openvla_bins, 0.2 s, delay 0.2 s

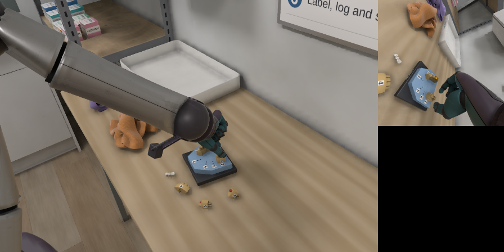R 75 55 787, 54 60 58, -21 -58 79, 13, tips 15 27 124, 15 67 125, 6 43 74, -10 40 66, -22 39 60. Camera 604, -12 -79 -60

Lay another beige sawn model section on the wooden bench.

129 137 134 128 128 128 34 128 128 128 128 128 128 128 128 128 128 128 128 128 128 128
